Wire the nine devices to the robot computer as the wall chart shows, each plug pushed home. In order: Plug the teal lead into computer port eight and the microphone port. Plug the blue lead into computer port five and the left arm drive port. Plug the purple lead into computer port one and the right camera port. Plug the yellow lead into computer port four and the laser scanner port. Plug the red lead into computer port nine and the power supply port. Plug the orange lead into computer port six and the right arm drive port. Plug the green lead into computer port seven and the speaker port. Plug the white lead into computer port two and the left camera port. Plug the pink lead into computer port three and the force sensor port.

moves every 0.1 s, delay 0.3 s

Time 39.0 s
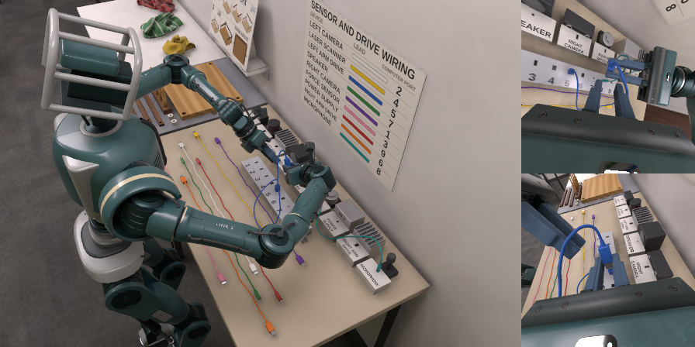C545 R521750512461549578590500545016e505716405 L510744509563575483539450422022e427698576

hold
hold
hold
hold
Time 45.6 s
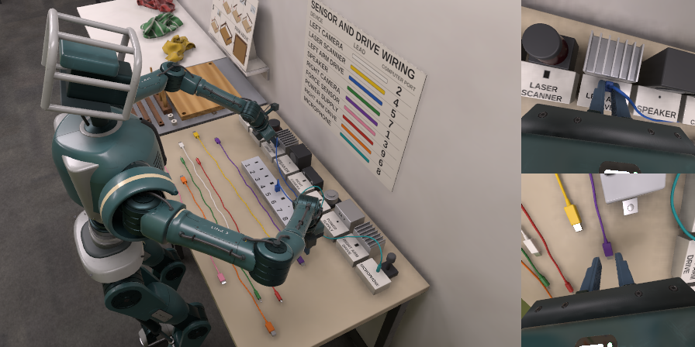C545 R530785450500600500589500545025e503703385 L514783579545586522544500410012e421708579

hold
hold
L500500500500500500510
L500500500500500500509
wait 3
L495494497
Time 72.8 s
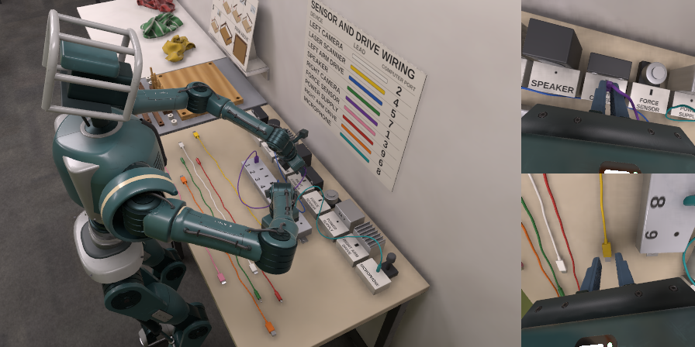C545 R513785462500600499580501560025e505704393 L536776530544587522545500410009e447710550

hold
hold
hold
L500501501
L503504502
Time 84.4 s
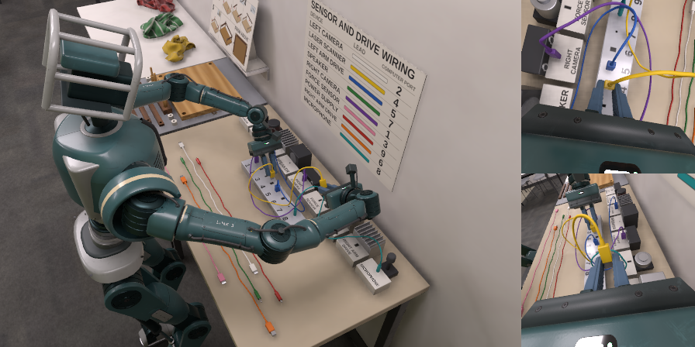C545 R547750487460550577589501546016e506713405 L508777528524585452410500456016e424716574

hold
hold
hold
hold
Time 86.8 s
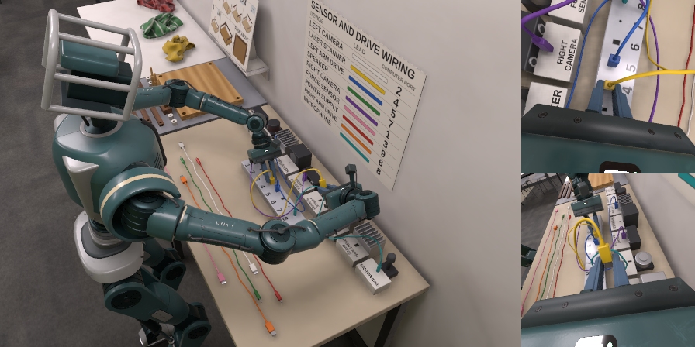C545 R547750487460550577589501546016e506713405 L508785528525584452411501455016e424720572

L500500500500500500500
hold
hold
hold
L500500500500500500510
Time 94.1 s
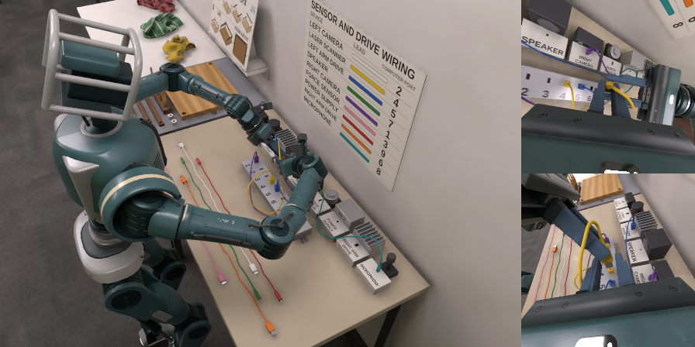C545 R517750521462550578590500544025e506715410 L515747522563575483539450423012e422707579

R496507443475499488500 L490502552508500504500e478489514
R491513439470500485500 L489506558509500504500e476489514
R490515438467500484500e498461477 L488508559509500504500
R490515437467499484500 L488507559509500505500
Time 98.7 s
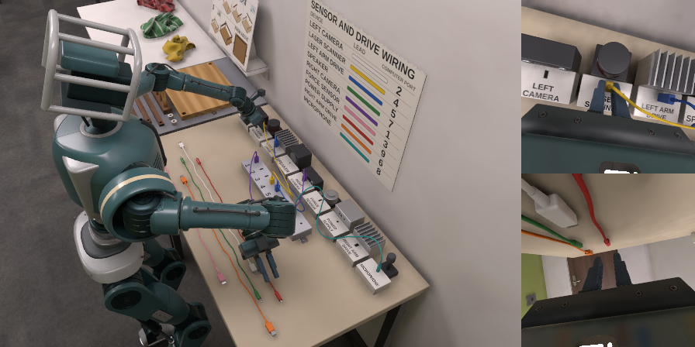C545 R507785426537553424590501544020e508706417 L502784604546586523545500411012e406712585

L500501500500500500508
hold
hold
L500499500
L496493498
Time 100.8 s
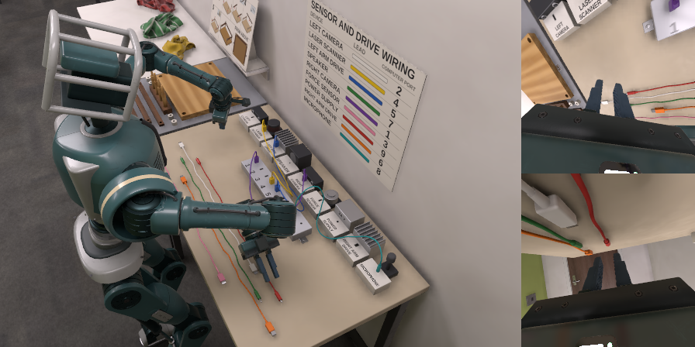C545 R507785427537553424590501544020e508706417 L459758571489592538471533411020e403694589

L477535482510522530500e548511473
L481540486509522530500e545526469
L484541488509521529500e540532467
L487535491508518523500
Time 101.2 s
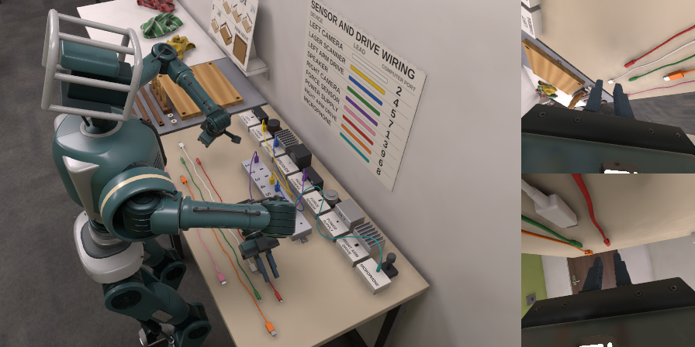C545 R507785426537553424590501544020e508706417 L447769561468575558432524431020e421695581

L491526492506514518500
L495515496503508510500
L498507498501503504500
hold
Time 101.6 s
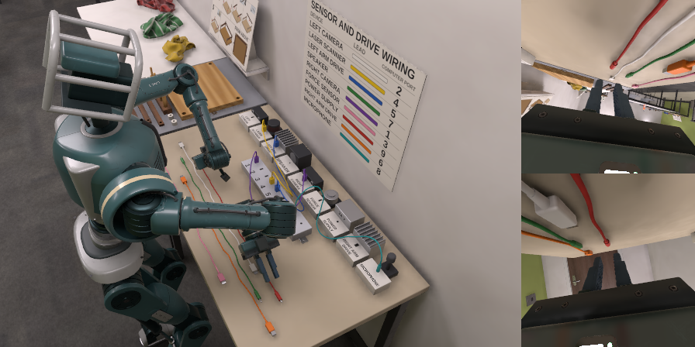C545 R507785426537553424590501544020e508706417 L441784558462555575412503453020e434707568

hold
R503503493 L497502507
R507507486 L494506515
R510512480500500499500 L490511521
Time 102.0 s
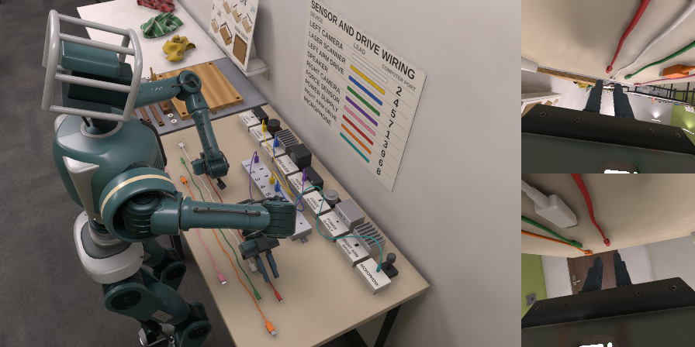C545 R507785426537553424590501544020e508706417 L441786557462553576410500456020e435709567

R510515480 L490514522
R507515486 L493515516
R504515493 L496515508
R501512498 L498513502
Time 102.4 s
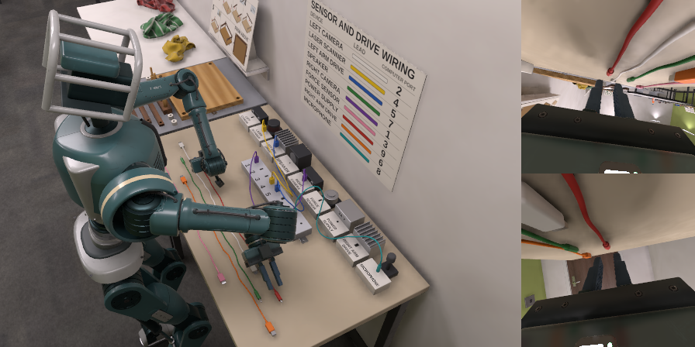C545 R510790419538553424590500544020e508707412 L437789565462553576410500456020e431709571

R500508499 L500509501
R500504500
hold
hold
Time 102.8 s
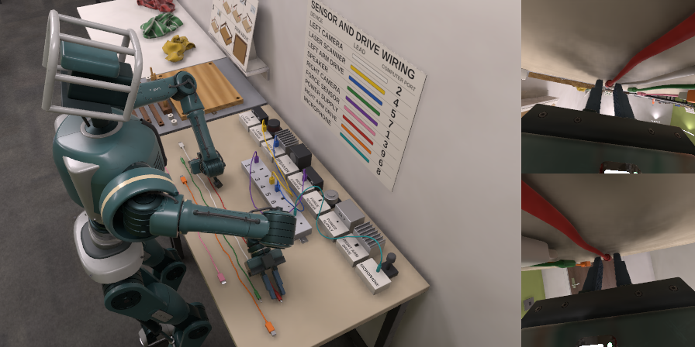C545 R511794418538552424590499544020e507710412 L436794567462553576410500456020e430712570

R500503499501500501480 L500503500500500500480
hold
L500503500499500499500
hold
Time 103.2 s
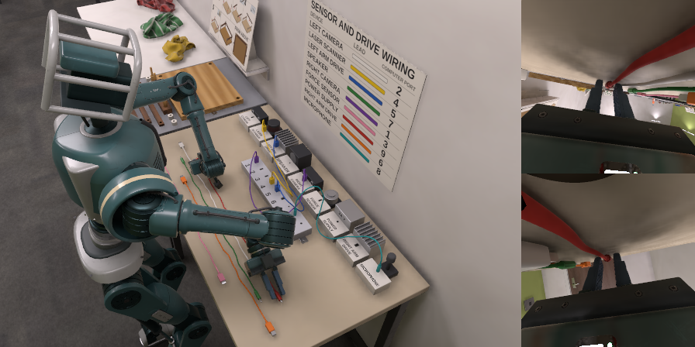C545 R512794418539552424590499545017e507710412 L436794567462552576410500455019e431713570

hold
hold
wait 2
R499492500 L501491500
R500478501501502501500 L503478498499499498500
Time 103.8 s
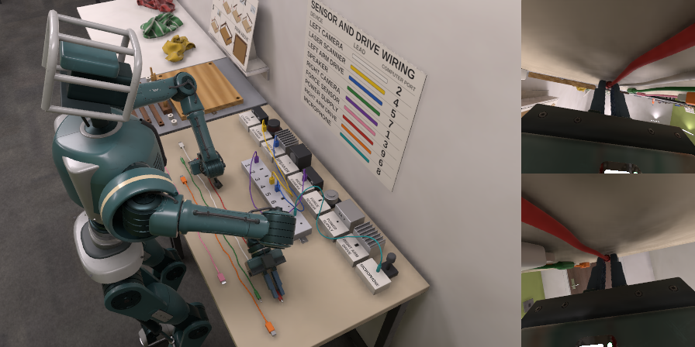C545 R512794418539552424589499545010e507710412 L436794567462552576411500455011e430713570

R506460503506504498500e504467482 L510460493498496494500e497471510
R510449503510508496500e502458472 L517449489497492490500e496463511
R516444502515512495500e497455461 L525442486495488485500e496456509
R519444502518514494500e491460455 L529443484494486482500e496453507
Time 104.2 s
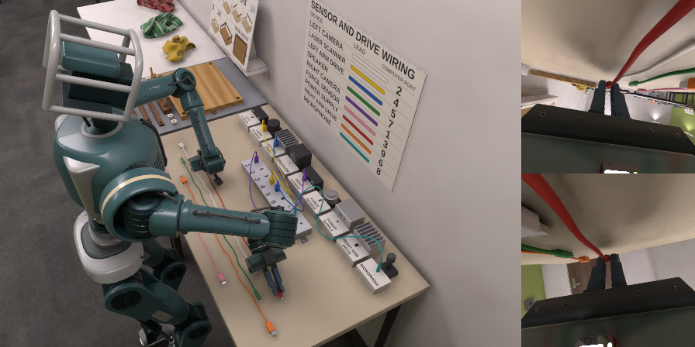C545 R513783419536557426591496541010e508703408 L439783565463557574412504452011e429707573

R524443502520515493500e487463452 L534442483493485480500e498446498
R528447502519515494500e484471458 L537446483493485481500e499452495
R537453501519515494500e484479465 L546452482493485481500e504456488
R545460500519515494500e486486474 L554460482494486482500e509468484
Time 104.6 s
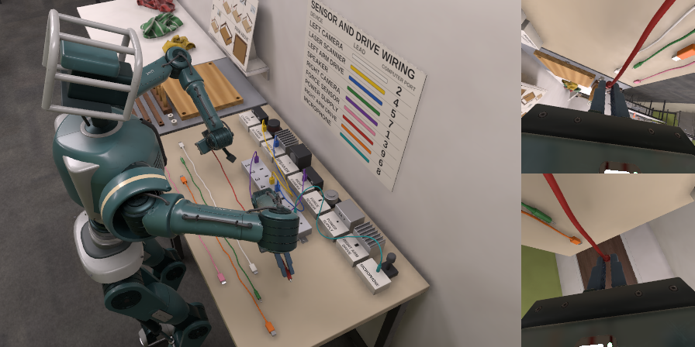C545 R520762419529570435596481523010e505686390 L450762559466570563424519437011e428687575

R553470499518514494500e491492484 L561470483494487482500e515481480
R557478499516512494500e496496494 L565479484495488484500
R560484499515512494500e500498501 L568483484495488484500
R558488500516512493500 L568487482495489484500
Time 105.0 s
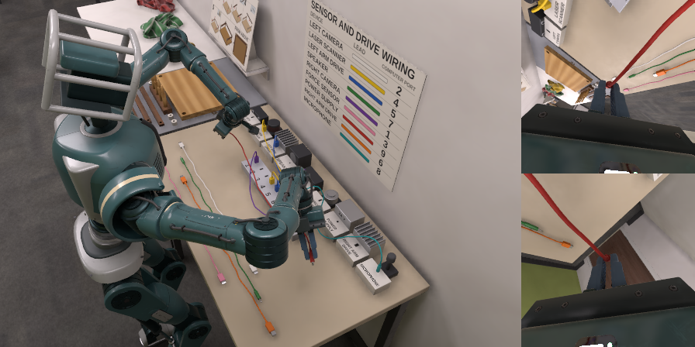C545 R538745420523584451596471495010e499679379 L471745551474583549445529422011e431673569

R552495503520515492500 L566493475494488481500
R543502506524518491500 L562500465494486479500
R529510510526520490500 L552508454493484478500
R516516513527520490500 L543516444493484477500
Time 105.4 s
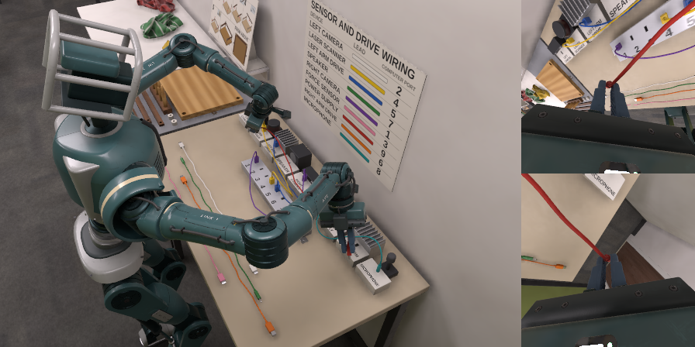C545 R561739420523592469590468470010e500679380 L499739543487591539468533411011e442674557

R505518515526519491500 L534522439493483476500
R499517514523517492500 L529525436492483475500
R497516512520515493500 L527527436492483475500e513515471
R497515511518513494500 L525528436492484476500e513514465
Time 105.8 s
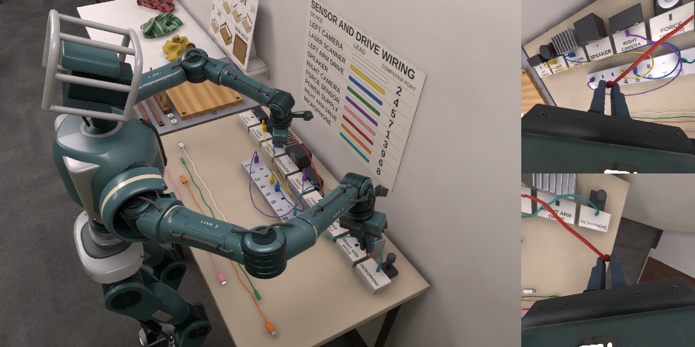C545 R570745425531595500570477432010e498685375 L519745519512595528505528404011e450681545

R498512509516511495500 L520532438492484478500
R499510507513509495500 L514538443493486480500
R499508507511508496500 L508545453494489483500
R499507506510507497500 L503550464496492487500
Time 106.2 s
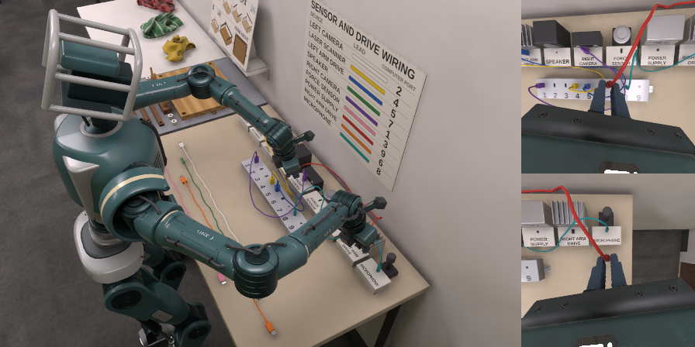C545 R569750429540590517555491417010e494689368 L529756493536590523534511407011e455687531

R499505504508506498500 L501545480498495492500e499535481
R499503502505504498500 L501534492499498496500e499529488
R499501502 L501519499e498516497
hold
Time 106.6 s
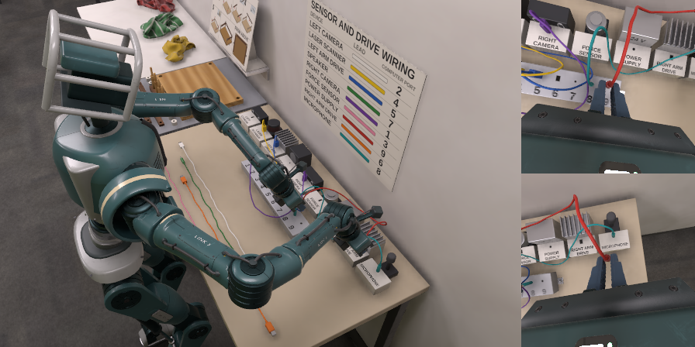C545 R569752431545586524547499412010e492691365 L531773481546585524544501410011e457701519

hold
hold
L499503500
L499506500
L499509500
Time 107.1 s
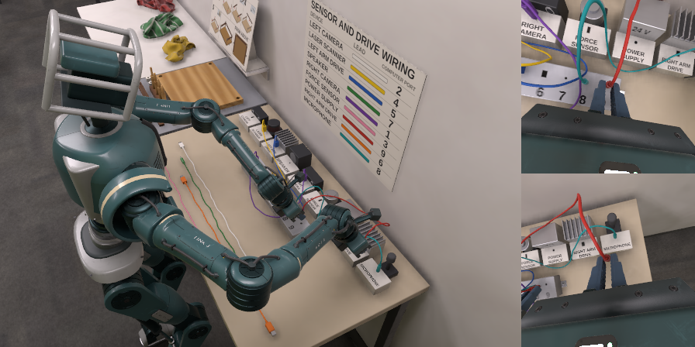C545 R568753432547585524546500411010e492691364 L531777481547585523544500410011e456705518

L499511500500500501500e498511498
L500510500e497513499
L500509500e498512498
L501506501
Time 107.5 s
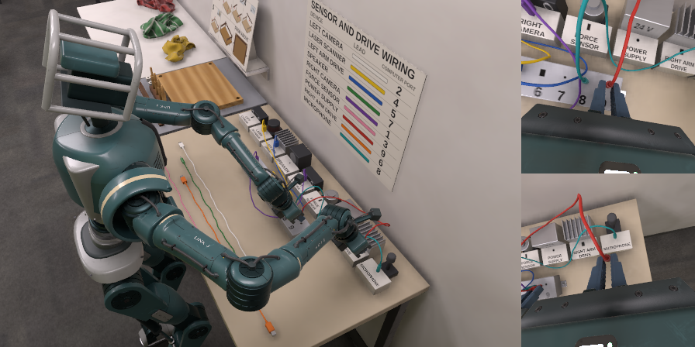C545 R568752432547585524546500411010e492691364 L531781481547585523544500410011e456707518

L501505500
L499507500500500500500
L497510499
R501501500 L496514499
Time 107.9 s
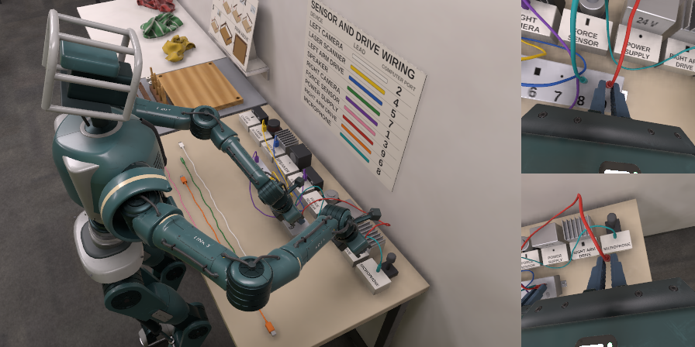C545 R568752431547585524546500411010e492691364 L531783481547585523544500410011e455711517

L496517498
L498516499
L499513500
L499509500
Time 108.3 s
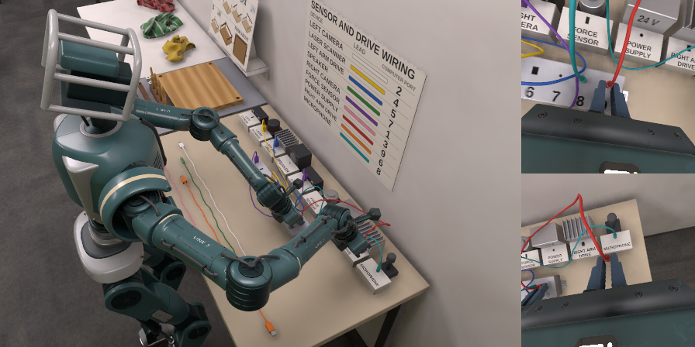C545 R568752431547585524546500411010e492691365 L531785481549584524544500410011e455712517

L499504500
L499503500
hold
hold
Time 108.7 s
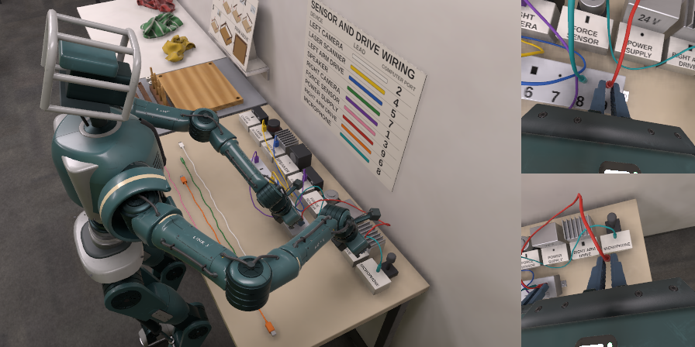C545 R568753431547585524546500411010e492692365 L531785481548584524544500410011e455712517

hold
L500500500500500500500
hold
hold
hold
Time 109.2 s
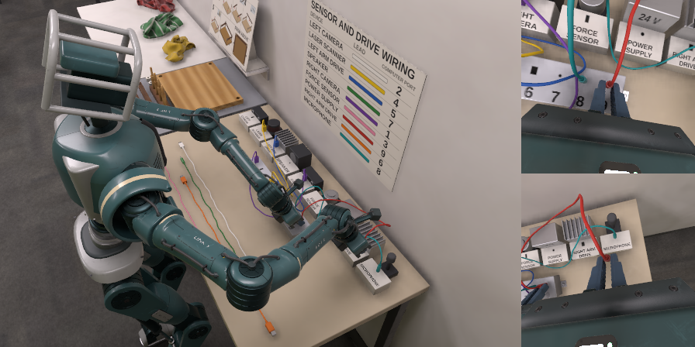C545 R568752432547585524546500411010e492691365 L531785481548585523544500410011e455712517

L500500500500500500510
L500500500500500500508
hold
hold
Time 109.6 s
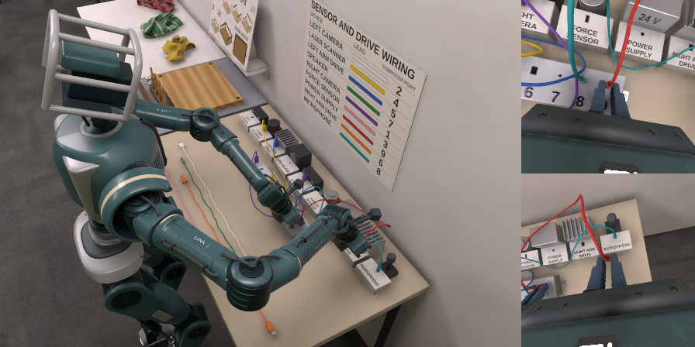C545 R568753432547585524546500411010e492691365 L531785481548585523544500410016e455712517

hold
R499500505 L498493499500500501500
R498500512 L494482498
R496500520500501500500 L490467498500503502500
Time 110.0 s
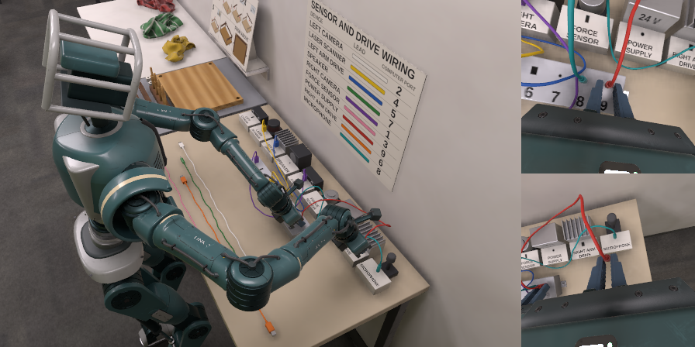C545 R568753431547585524546500411010e492691365 L531785481548585523544500410019e455712517

R495500527 L486455500500506503500
R494500531 L480449506501511505500e500464535
R494499532 L473450512502517506500e497461541
R494499531500500499500e511499518 L463464521503520508500
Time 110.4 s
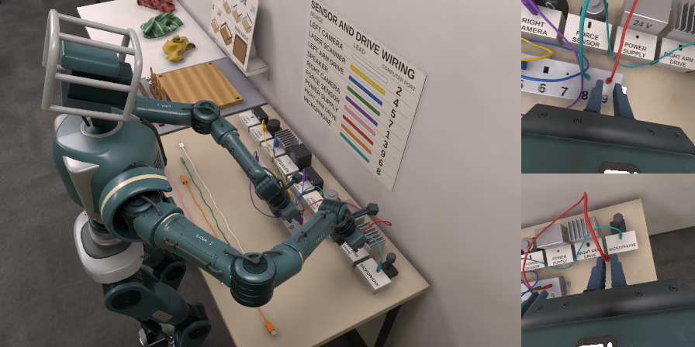C545 R567753441547585524545501411010e495691368 L526770480546586521539501408019e456705524

R494499531e511495520 L453480528503522509500
R495499532e511495521 L447495533503522509500
R495500531 L444504534503522509500
R495500531 L444510534503521509500
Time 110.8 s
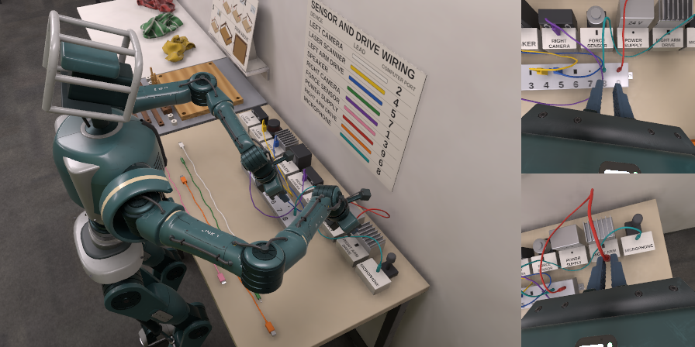C545 R564752454547585524545500411010e499691376 L510757489542590511510508401019e452691543

R494500531 L444514533503521509506
R494501531 L444517534504522510500
R494502530500501500500 L444518534504522510500e464499538
R495508526 L444519533503521509500e461498536
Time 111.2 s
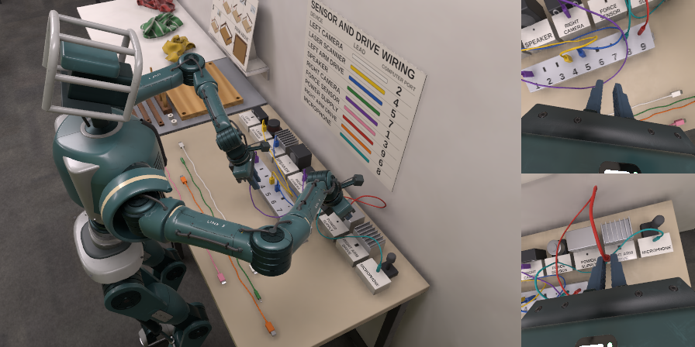C545 R562752465547585524545500411010e504691386 L489760501535594504483511402022e439689564

R496515522 L443519534503521509500e458497534
R497523516 L444518534503521509500
R498526513 L445518534503521509500
R498528511 L444518534503521509500
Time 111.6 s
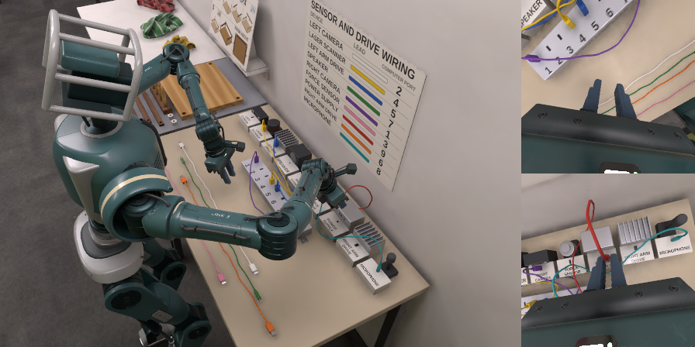C545 R560757477547585523544500410010e507692395 L463768517522598499449511415025e423689579

R499527509500500499500 L444518534503522509500
R501526506 L446520533504522509500e445516517
R502525504 L449523532504521509500e441525512
R502521502e500508508 L460525525503517508500e455524507
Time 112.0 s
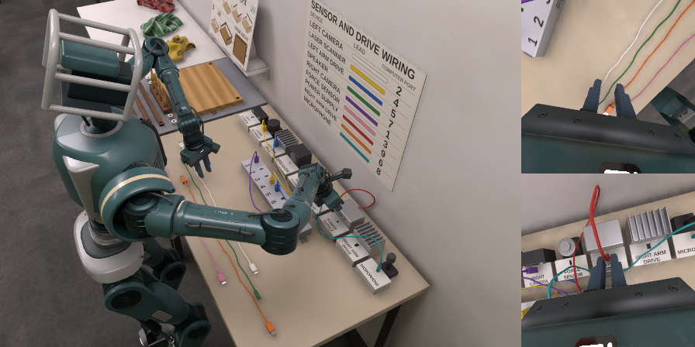C545 R559768482547585523544500410010e508697401 L440776531510599498424507435025e403689589

R501515502 L474524516502514506500e474518502
R502508501 L487516508502508504500e491511500
L495507503501503502500
hold
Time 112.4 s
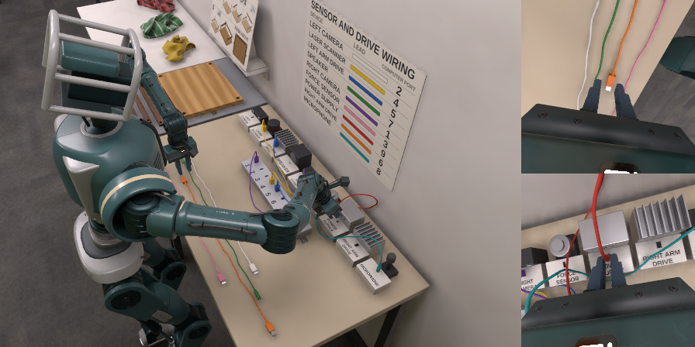C545 R560776483547585524544500410010e508701405 L426786539500600500411501455025e384698592

hold
R500500500
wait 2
R502502501501500500500
R504505502502500500500
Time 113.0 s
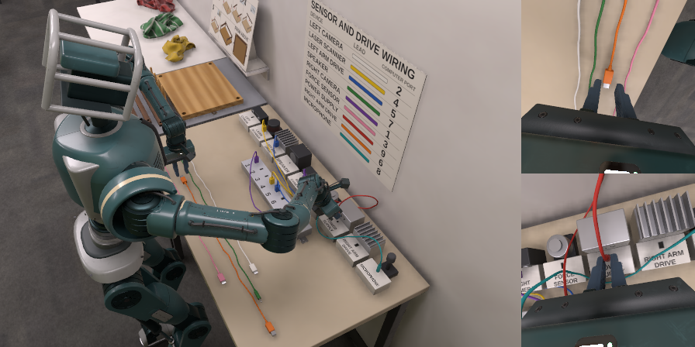C545 R560776483547585524544500410010e508702405 L425786540500600501411500455025e383700592

R503508502
R502509502501500499500
R501509501
R501509500
R501507500
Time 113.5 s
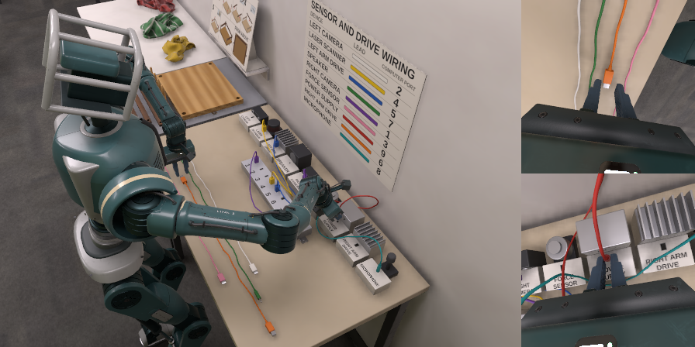C545 R562779483548584525544502410010e508704406 L425786540500600501411500455025e383700592

R502505501
R500506500
R497509499
R496513499
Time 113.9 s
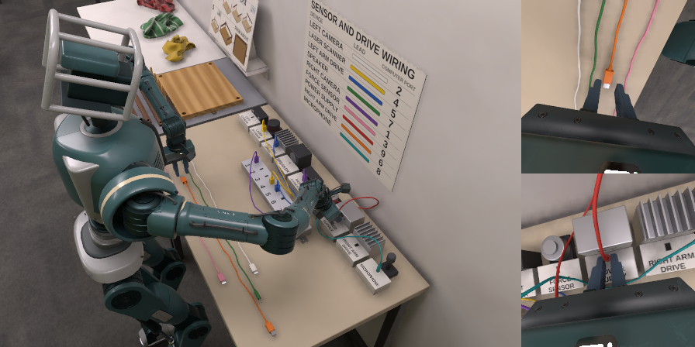C545 R562782483548584525544502410010e508705407 L425786540500600501411500455025e383700592

R496518499
R498518499
R500514501499499503500
R499509500
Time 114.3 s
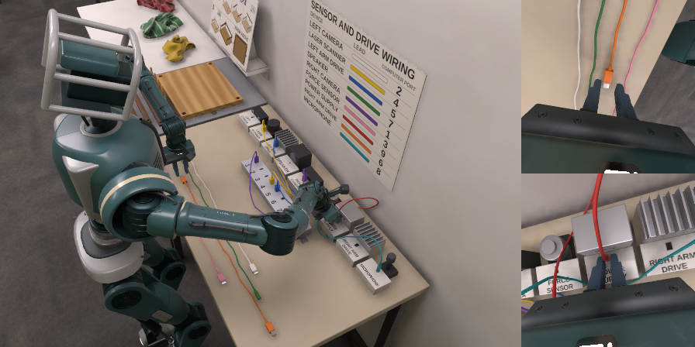C545 R562783483550583526544502410010e507707406 L425786540500600501411500455025e383700592

R499504500
R498503500
hold
hold
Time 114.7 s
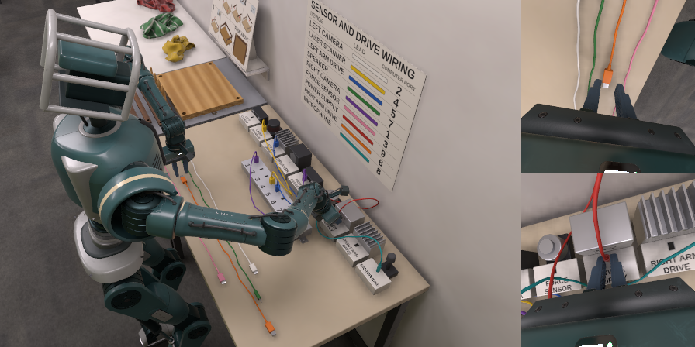C545 R562784483549583526545502410010e507707407 L425787540500600501411500455025e383700592

R500500500500500500500
hold
hold
hold
